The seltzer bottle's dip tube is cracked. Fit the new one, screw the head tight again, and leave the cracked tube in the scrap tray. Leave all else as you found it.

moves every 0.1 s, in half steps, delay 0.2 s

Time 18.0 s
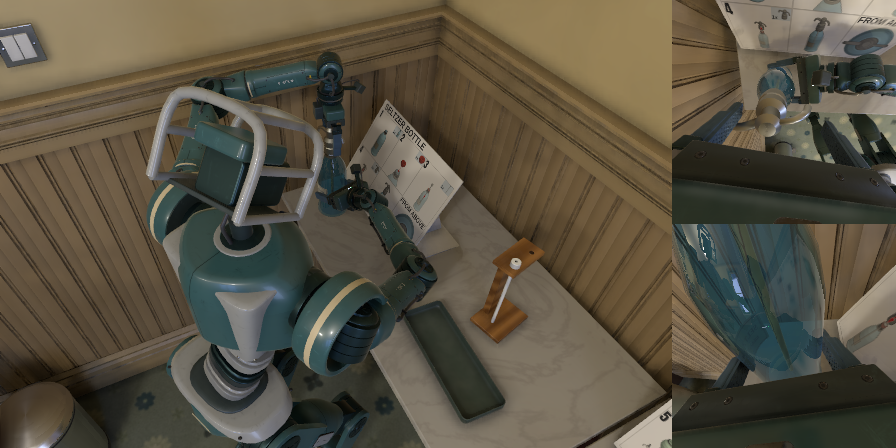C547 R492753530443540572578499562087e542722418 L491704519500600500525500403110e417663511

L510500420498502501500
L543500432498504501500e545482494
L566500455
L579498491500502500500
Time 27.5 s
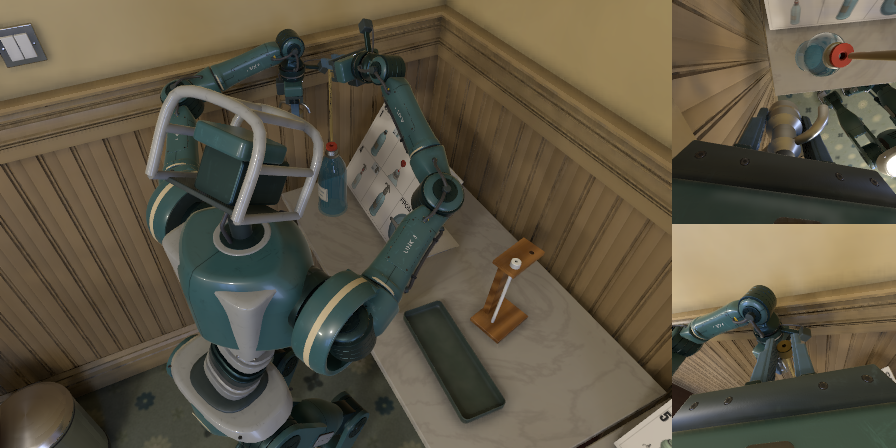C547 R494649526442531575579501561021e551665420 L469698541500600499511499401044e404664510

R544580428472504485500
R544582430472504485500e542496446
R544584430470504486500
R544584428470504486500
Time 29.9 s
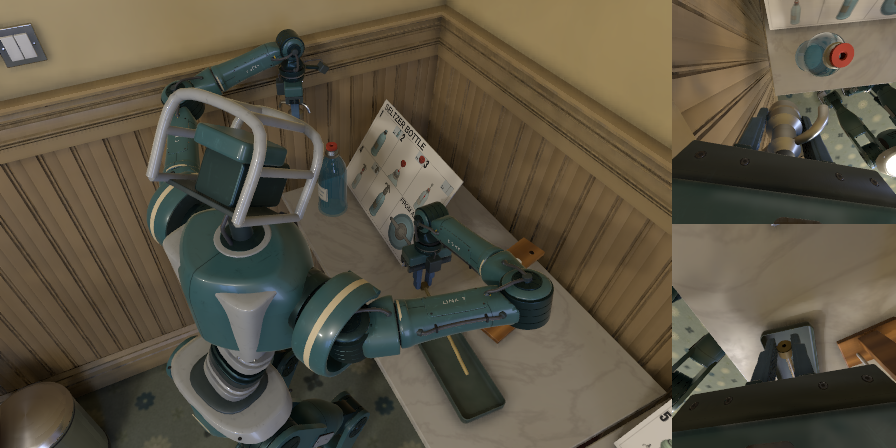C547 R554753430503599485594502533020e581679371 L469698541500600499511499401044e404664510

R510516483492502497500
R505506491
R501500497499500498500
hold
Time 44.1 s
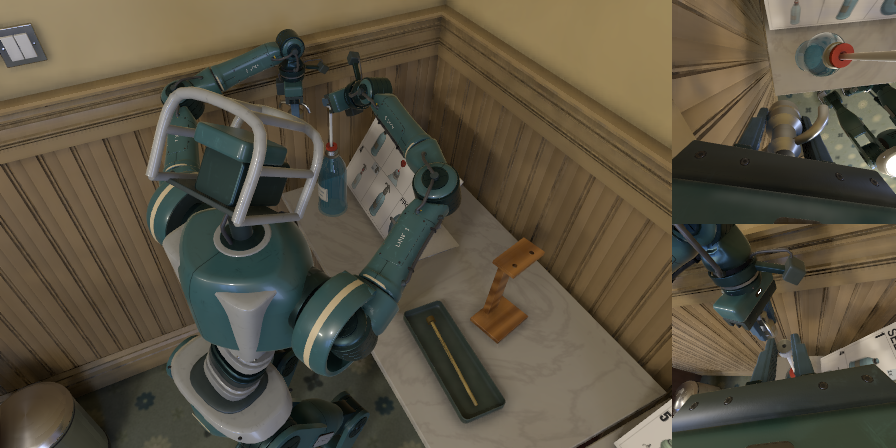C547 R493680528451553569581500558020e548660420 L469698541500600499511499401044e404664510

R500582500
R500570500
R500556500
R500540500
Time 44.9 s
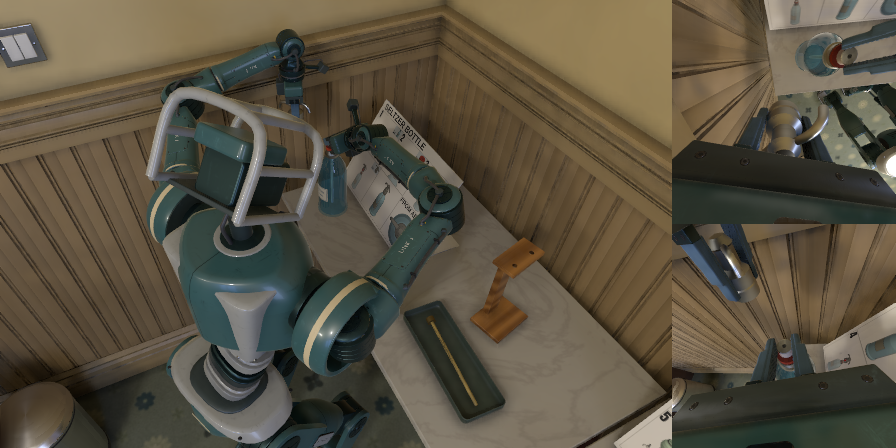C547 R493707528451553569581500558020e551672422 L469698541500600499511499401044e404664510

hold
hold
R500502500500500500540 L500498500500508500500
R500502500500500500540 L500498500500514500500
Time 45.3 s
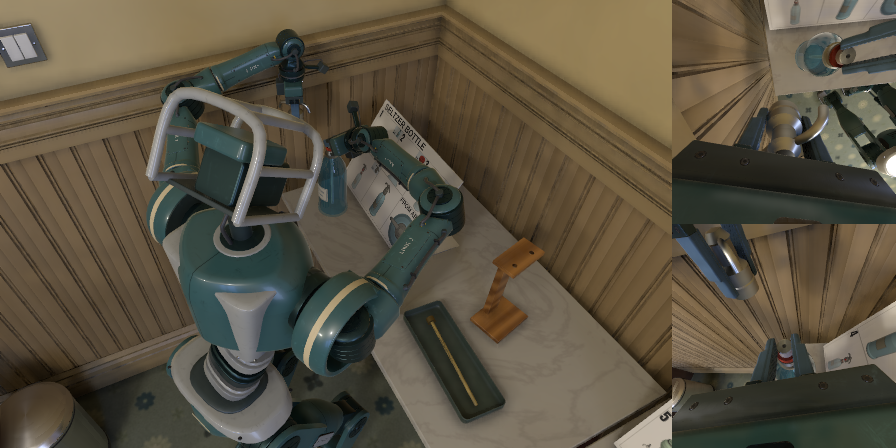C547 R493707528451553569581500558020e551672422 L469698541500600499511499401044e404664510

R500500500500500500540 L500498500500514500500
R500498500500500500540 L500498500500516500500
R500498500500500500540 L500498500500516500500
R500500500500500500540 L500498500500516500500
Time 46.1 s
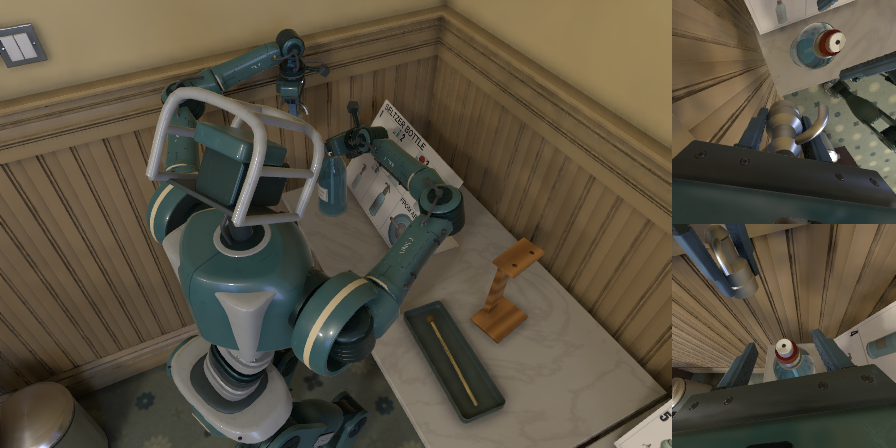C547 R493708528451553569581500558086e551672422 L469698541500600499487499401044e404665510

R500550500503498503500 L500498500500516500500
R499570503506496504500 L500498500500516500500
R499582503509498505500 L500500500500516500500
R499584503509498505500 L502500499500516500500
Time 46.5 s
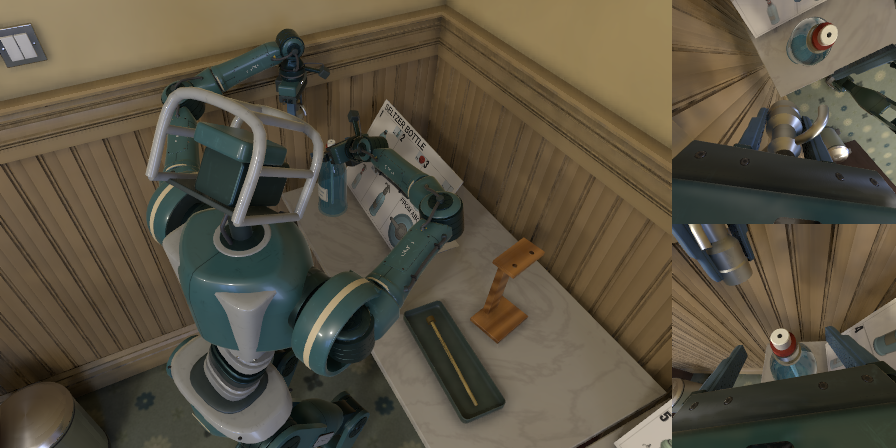C547 R493718528448550569580501560110e552681422 L469698541500600499475499403044e404665510

R497584503506498504500 L515500489500516500500
R497584503506498504500 L535498479500516500500
R496584502507498506500 L556498468500516500500
R496582502507498506500 L572500459500514500500
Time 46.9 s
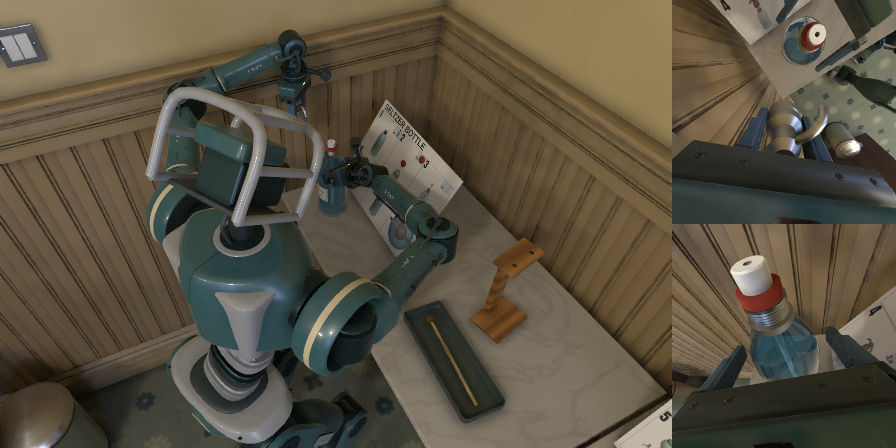C547 R492737529445545571579500561110e551699422 L473698539500600499463499407044e407665510

R496568502506498504500 L577500455500514500500
R498548501505498502500 L573500457500514500500e557486496
R500524500 L553500467500510500500
L533498480
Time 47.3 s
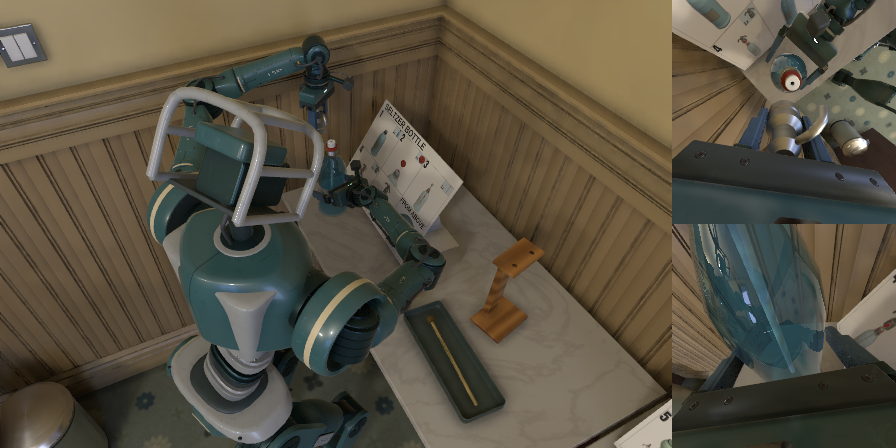C547 R492752529443539572578500562110e545716419 L490699530499600499453499412044e420663511

L517498489
L507498495
R500500500
hold
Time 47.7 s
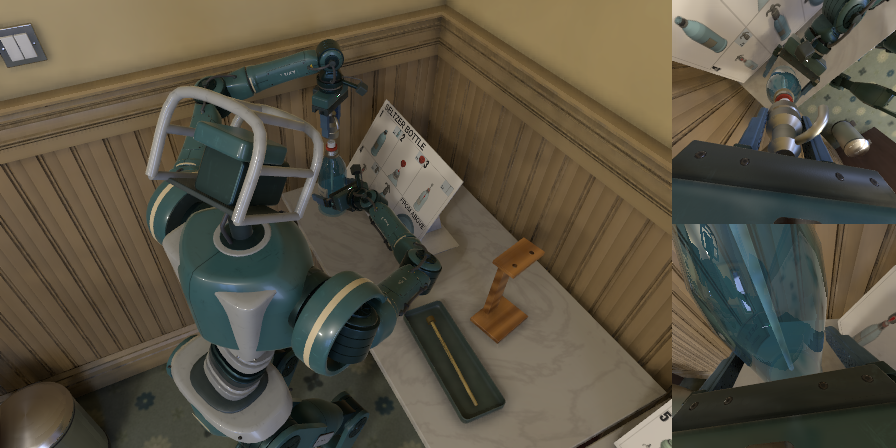C547 R492753529443539572578500562110e544717419 L494699527499600499451499413044e424662510

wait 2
R500500500500500500460 L500516500
R500500500500500500460 L500536500
R500500500500500500460 L500546500
R500500500500500500460 L500546500
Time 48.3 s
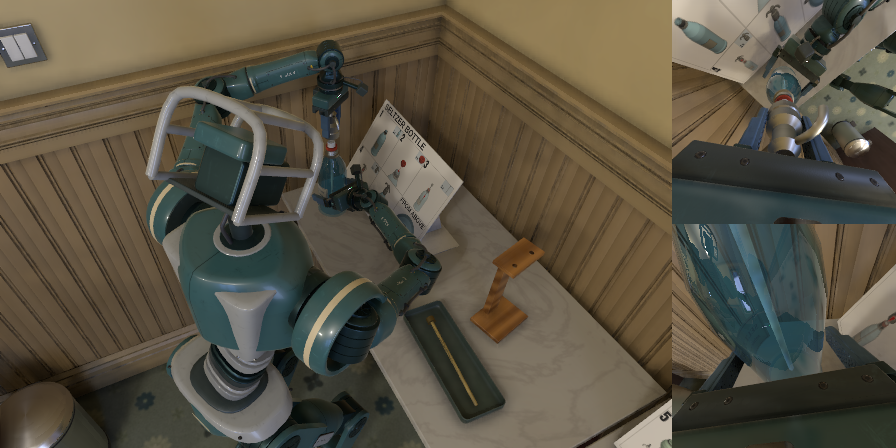C547 R492753529443539572578500562104e544717419 L494701527499600499451499413044e423664511

R500498500500500500460 L500536500
R499498498500500500490 L500522500501504497500
R499498498500500500490 L500510500500526500500
R497500499500500500490 L500500500500550500500
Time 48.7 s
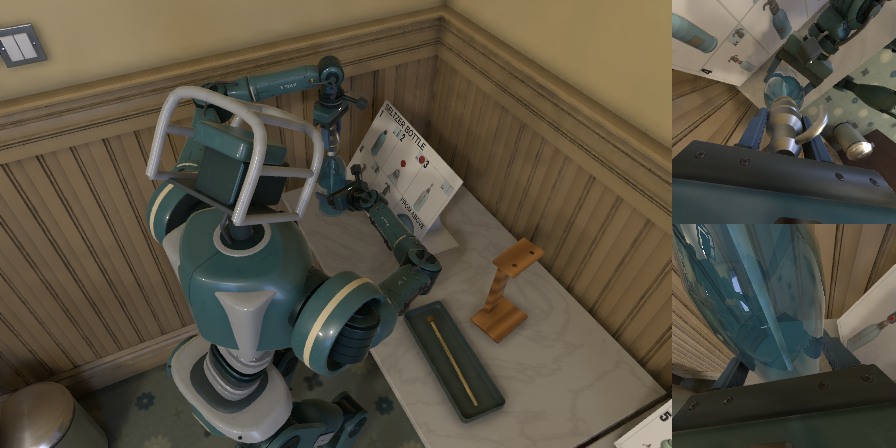C547 R492753530443539572578500562087e544717419 L495711527500600499451499413044e422667512

L500500500500568500500
L501500502500578500500
L501500502500572500500
L501500502500556500500
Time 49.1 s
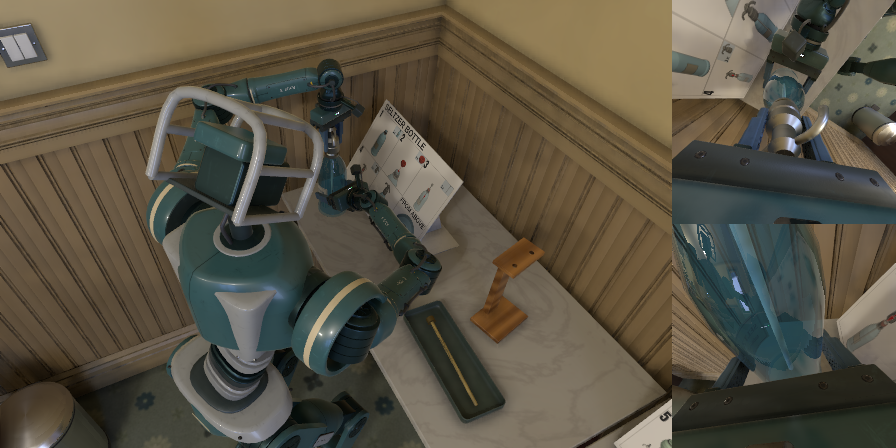C547 R492753530443539572579500562087e544717419 L494711527500600500420500440044e422669512

L500500500500534500500
L500500500500516500500e501494497
hold
hold
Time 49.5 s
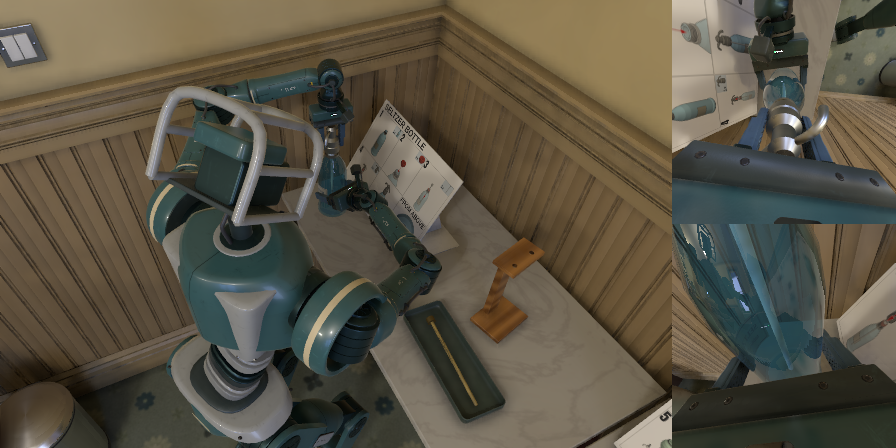C547 R492753530443539572579500562087e545717419 L494711526500600500404500471044e422669512

hold
L501494502500500500540
L501486502500500500540
L503476501500502500540
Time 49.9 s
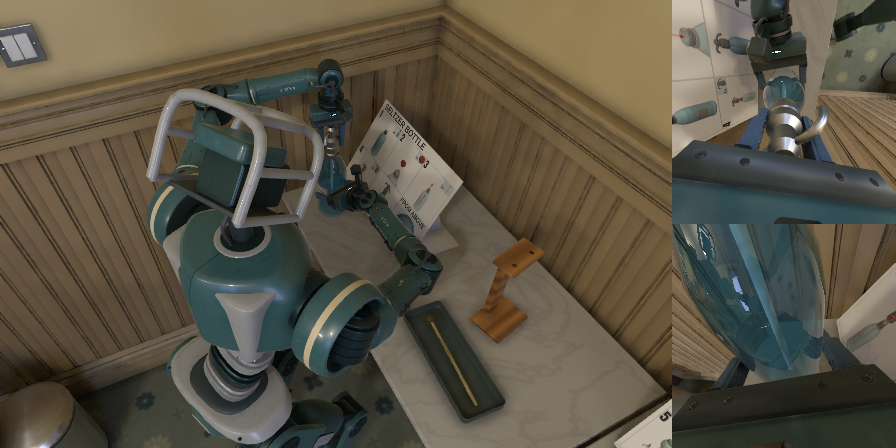C547 R492753530443539572579500562087e545717419 L494711527500600500404500472047e422668512

L506472500500502500540
L512474502500500500540
L514480507501498502536
L511490526
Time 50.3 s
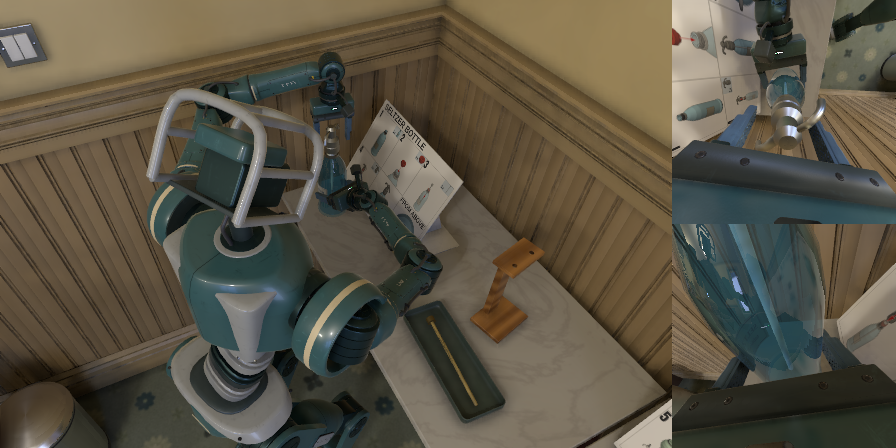C547 R492753530443539572579500562087e545717419 L496705527500600500404500473083e424666511

L511498547500498500500
L527500560500496500500
L549500560500494500500
L568502539502494499500
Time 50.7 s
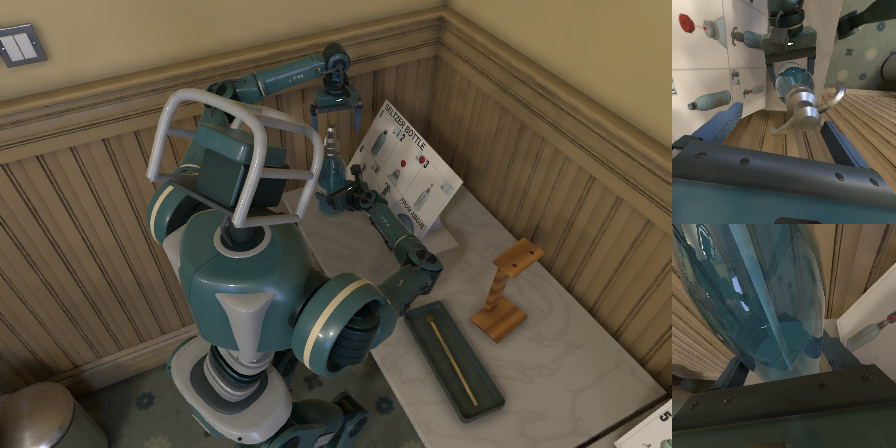C547 R492753530443539572579500562087e545717419 L500704536500600499404499471110e432665510

L578502511502494499500
L573500476502494499500
L560500447502496499500
L529500429502494499500
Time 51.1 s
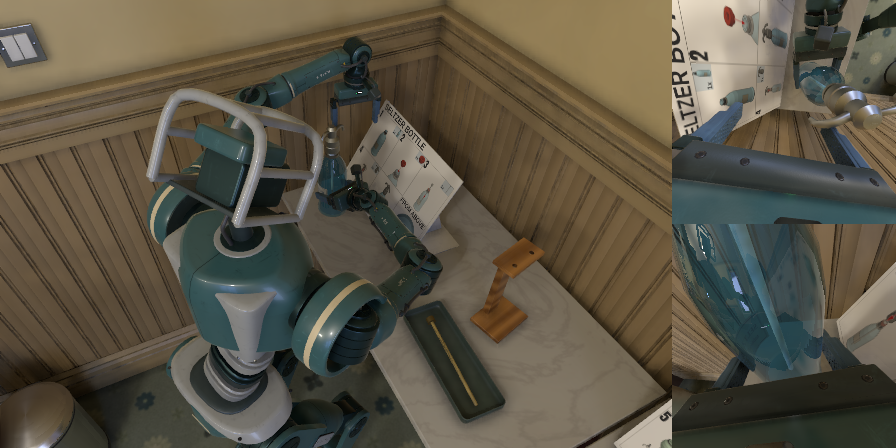C547 R492753529443539572579500562087e545717419 L515704540499600499406499466110e452665503

L498498423
L462498434499494498500
R500500500 L435500453497492499500
L421500487498494501500
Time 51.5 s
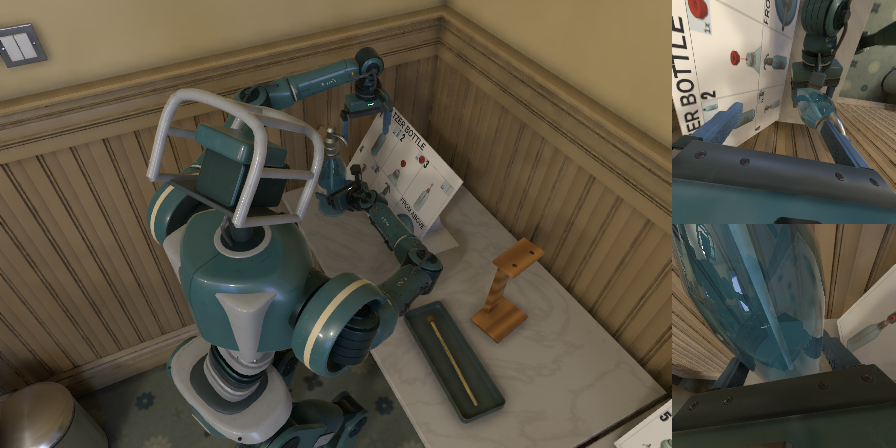C547 R492753529443539572578500562087e545717419 L515704525500600500407500463109e444665506

L419500518498494501500e422498521
L436498548498494501500
L458500571499494503500
L493502583499494503500
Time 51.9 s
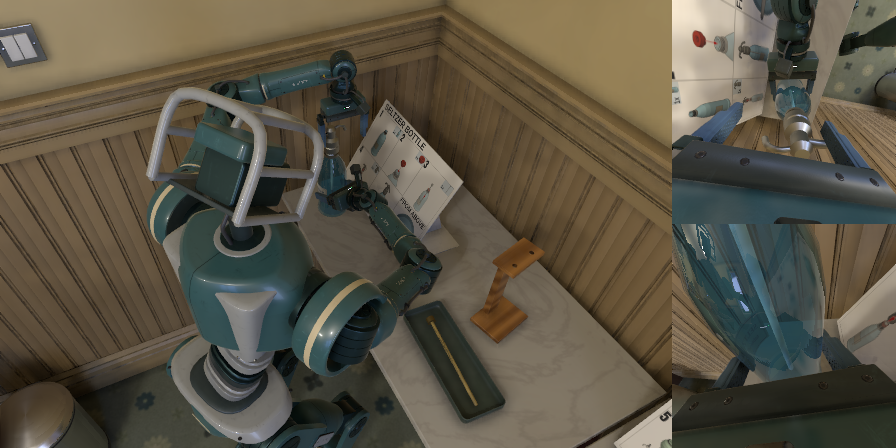C547 R492753530443540572578499562087e544717419 L499704527501600500409501459109e428665511

L527502580501496502500
L553500556503496501500
L571500529502496499500
L576500496502496499500
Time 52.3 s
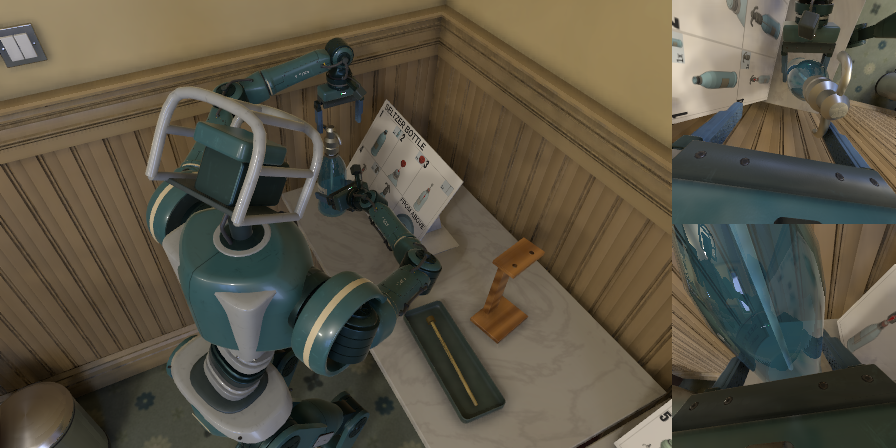C547 R492753529443539572579500562087e544717419 L503704543499600499411499454110e439665508

L572500466502496499500
L550500438502494499500
L521500424500494500500
L483500427500494500500
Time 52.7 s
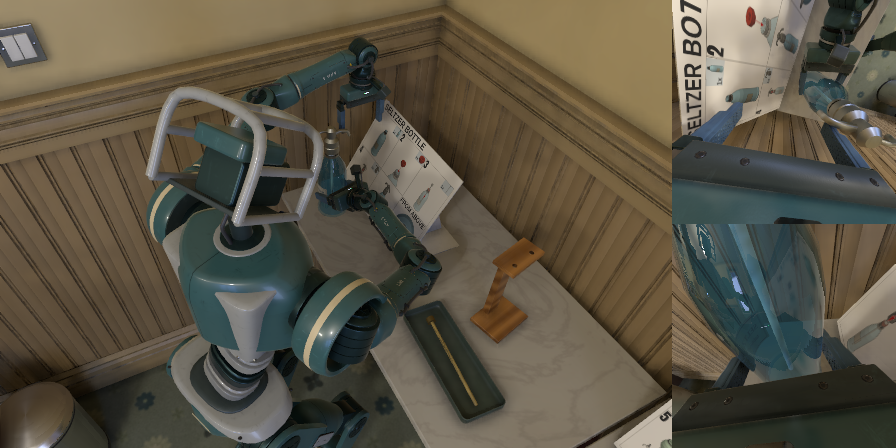C547 R492753529443539572578500562086e544717419 L517704537500600500413499451110e453665503

L452500437500494500500
L429500464499494498500
L418498495498494501500
L424498531498494501500
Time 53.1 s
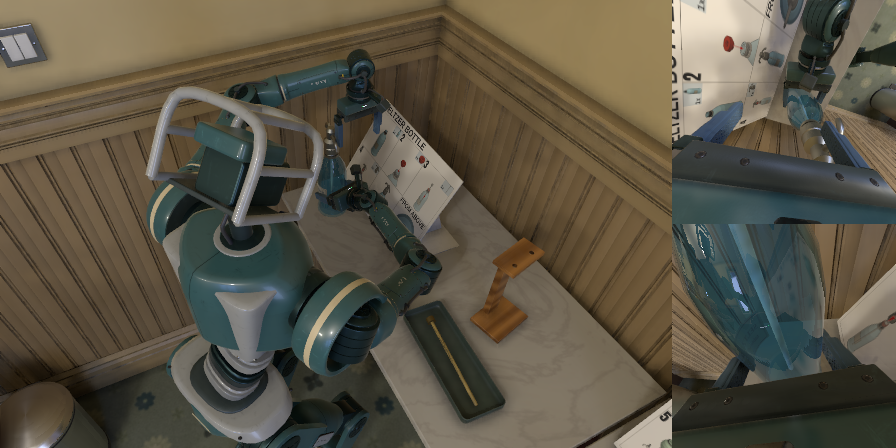C547 R492753529443539572578500562086e544717419 L509704524501600501415501448109e436665509

L442500559498494501500
L471500577499496503500
L502500584499496503500
L536500567500496500500
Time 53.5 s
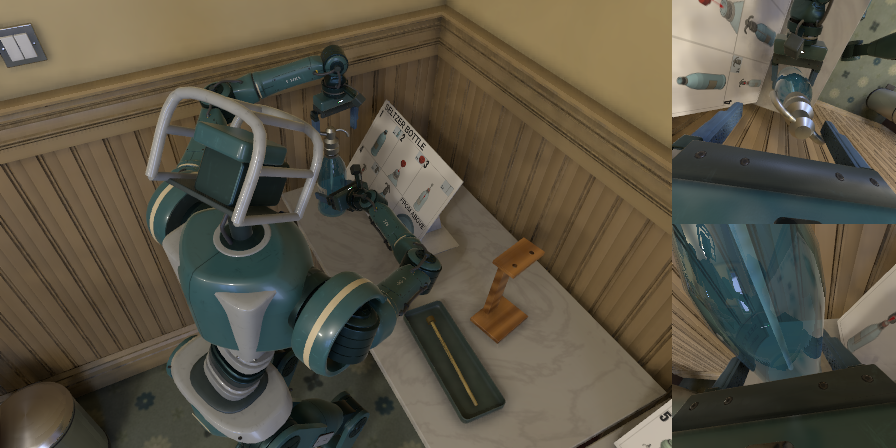C547 R492753529443539572578500562086e544717419 L496704535500600500417500444110e427666511

L559500549502496499500
L575502519502494499500
L580502489502494499500
L566502460502494499500
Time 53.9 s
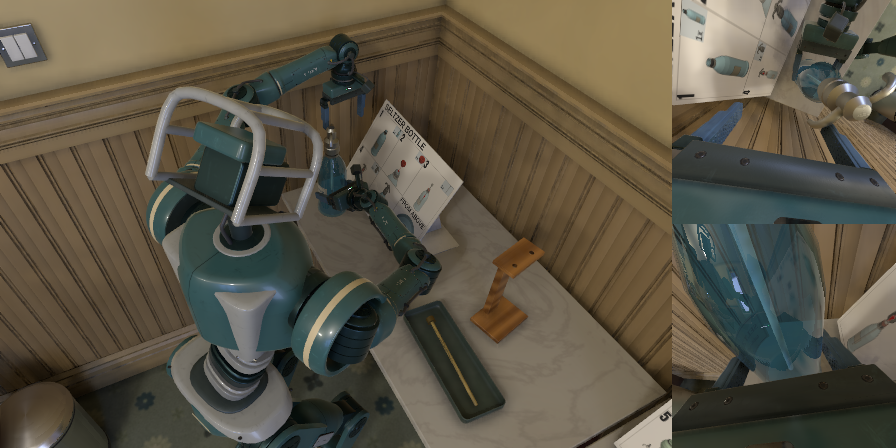C547 R492753529443539572578501562086e544717419 L507704546500600499420499441110e447666506

L542500435502494499500
L511500426502494499500
L476498427500494500500e430490529
L445500445497494499500
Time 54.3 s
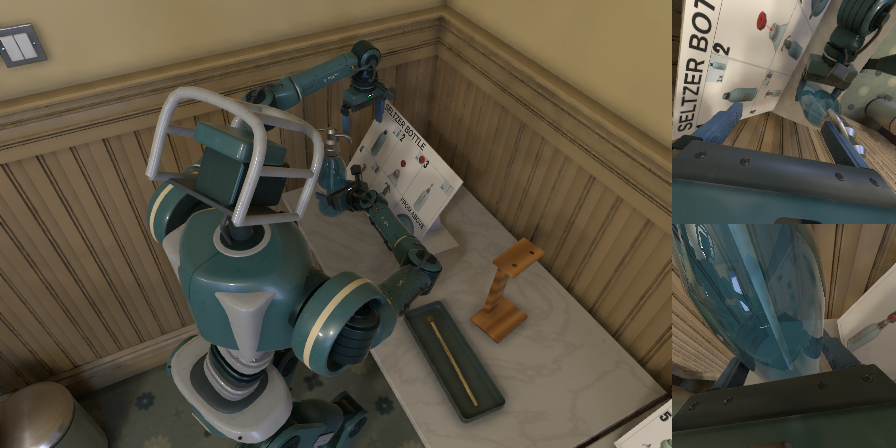C547 R492753529443539572578500562086e544717419 L516704534499600500422500437110e450666504

L424500469497494499500
L418500506498494501500
L425500538499494503500
L446500548499496503500
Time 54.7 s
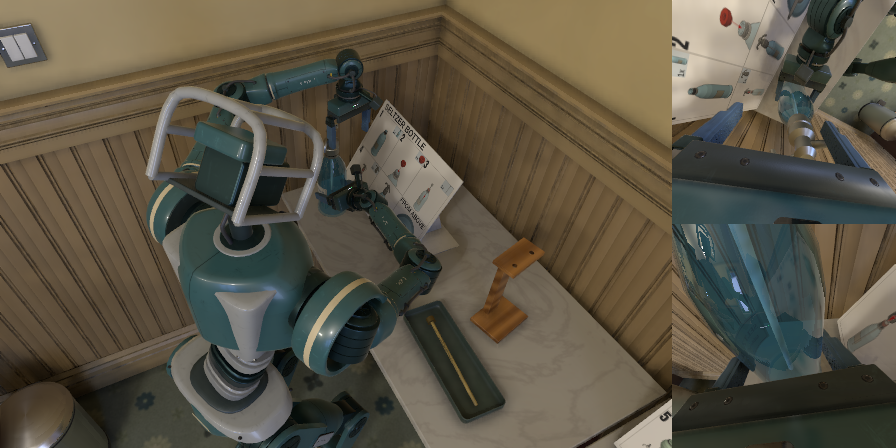C547 R492753529443539572578500562086e544717419 L502704527501600500425501434109e430665510

L471500545498498501500
L489500531
L496500517
hold
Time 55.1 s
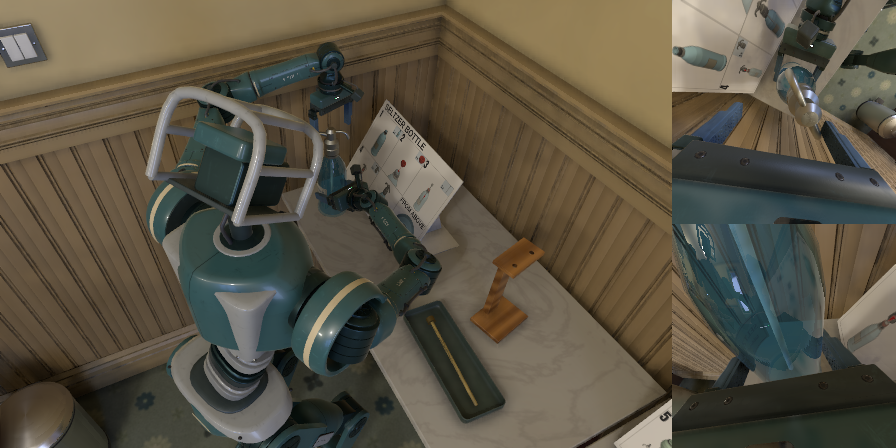C547 R492753529443539572578500562086e544717419 L494704536500600499427500432110e425666511

hold
L500516478500500500460
L500530459502500499460
L502536458502500499460
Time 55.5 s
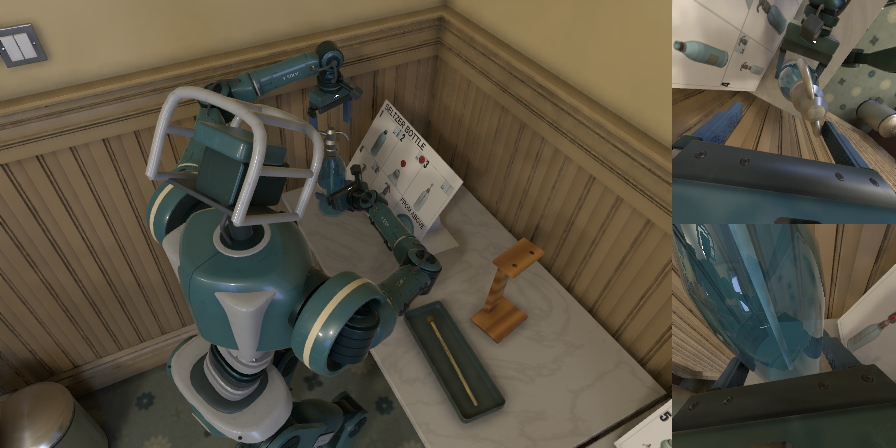C547 R492753529443539572578500562086e544717419 L494705534500600499427499432106e424667511

L501534467500500500460
L500524478498500501463
L500510489
L501504497
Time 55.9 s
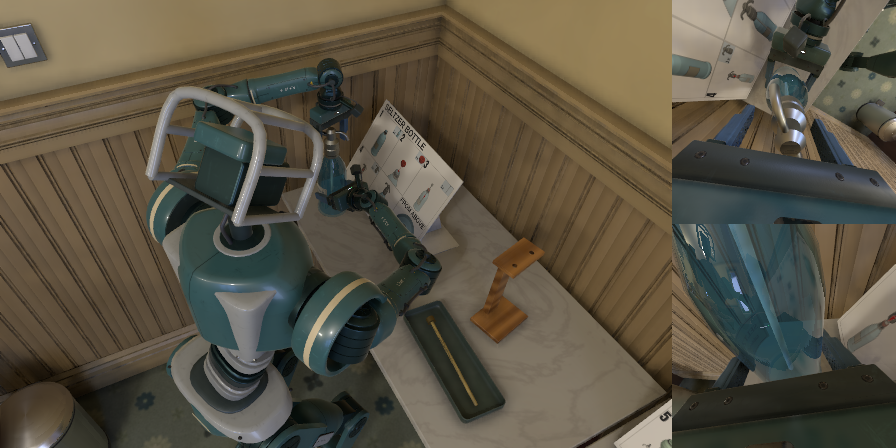C547 R492753529443539572578500562086e544717419 L494712527500600500427500432070e422669512

hold
L500500500
hold
L500500500500500500460
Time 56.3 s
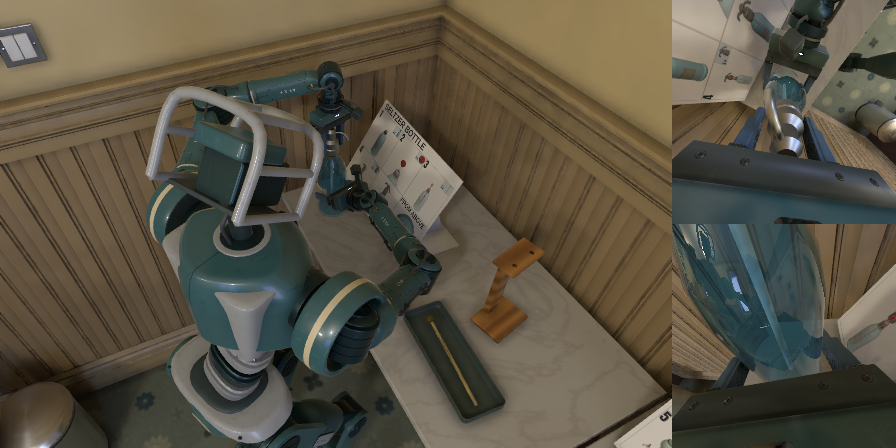C547 R492753529443539572578500562086e544717419 L494713527500600499427500432051e422670512

L500500500500500500460
L500500500500500500460
L501500502500500500460
L503500501500504500490
L502500499500528500490
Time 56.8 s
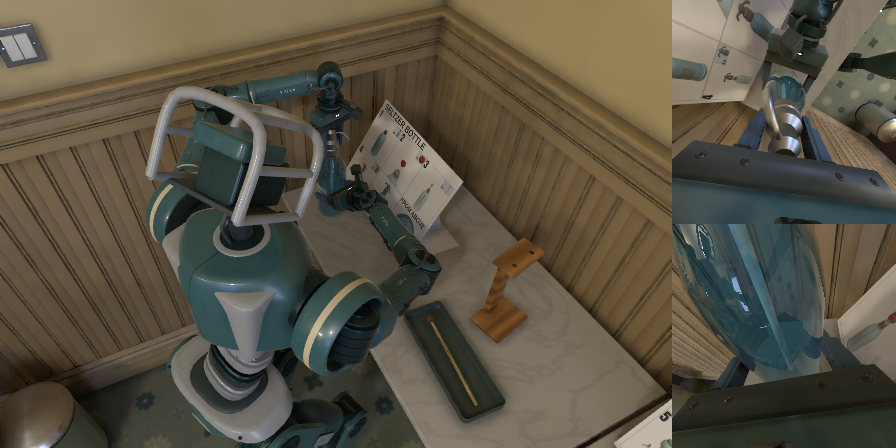C547 R492753529443539572578500562086e544717419 L494713527500600499427499432044e422670512

L500500500500556500490
L500500500500578500500
L502500499500594500500
L503500501500598500500e502498499
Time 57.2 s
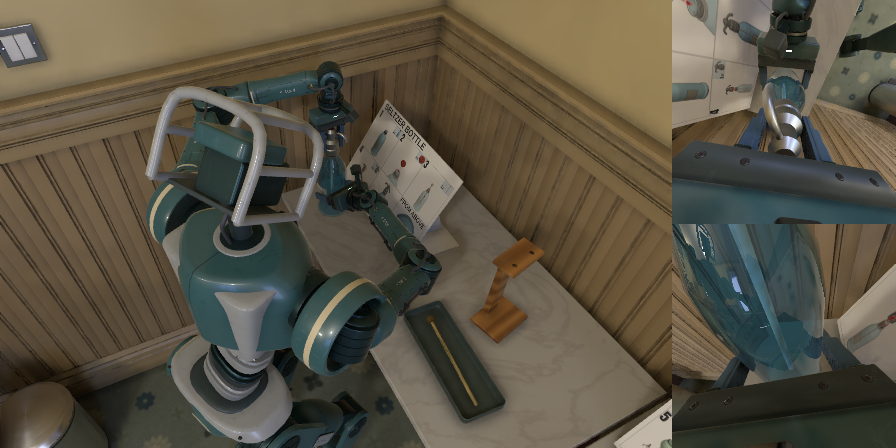C547 R492753529443539572578500562086e544717419 L494713527500600500407500464044e422671512

L502500499500596500500
L502500499500590500500
L502500499500584500500
L500500500501568502500
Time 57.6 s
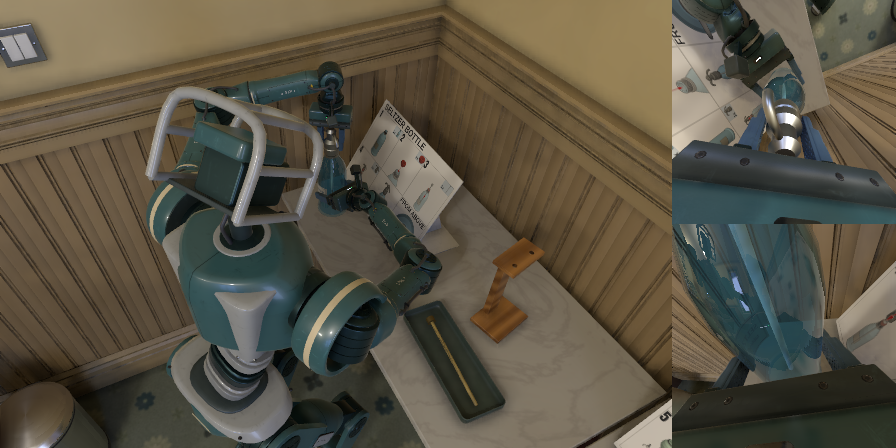C547 R492753530444539573579500561086e544717419 L494713527500600500406500533044e422671512

L499500498500550500490
L497500499500534500490
L500500500501520502490
L500500500501514502490
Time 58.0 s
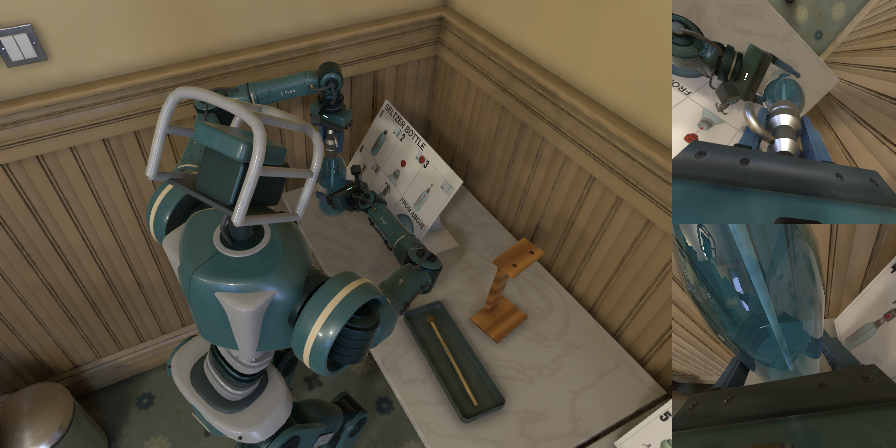C547 R492753530446539575581500558086e545716419 L494713527500600500422500562044e422672512

hold
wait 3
R496498495499488498524 L500498500500508500540
L500498500500506500540
R498498494 L500498500501498502540
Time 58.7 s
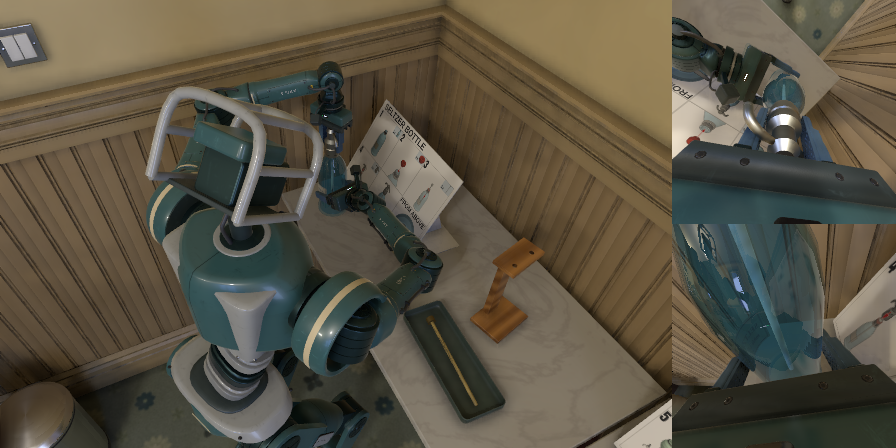C547 R492753530446539575581500558086e545716419 L494713527500600500423500563049e422672513

R500498494 L499496498501494502540
R507494491 L500490500500496500539
R514490481 L500478500
R530482462 L500458500
